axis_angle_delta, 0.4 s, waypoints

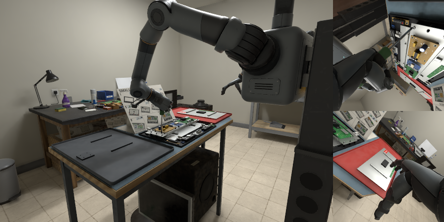R 469 -515 183, 0 0 -100, 98 21 0, 96, tips 17 -26 116, 31 121 114, 6 122 115, -20 122 111. L 533 120 177, 41 -87 -28, 86 27 43, 0, tips 23 -36 94, 25 -44 68, 6 -41 67, -13 -38 60. Base. Camera -163 804 370, 70 -68 -22, -70 -72 -1

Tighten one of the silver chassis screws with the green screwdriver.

right position: 0.0 0.0 0.0; thumb: 0.0 -0.3 -0.2; index: 0.0 0.0 0.1; middle: 0.0 0.0 0.0; ring: 0.0 0.0 0.0
left position: 1.7 1.0 0.1; rotation: 0.01 0.02 1.00 17.3; thumb: 0.0 -0.1 0.0; index: 0.0 -0.1 -0.4; middle: 0.0 -0.3 -0.3; ring: 0.0 -0.2 -0.1
base: 0.0 0.0 0.0
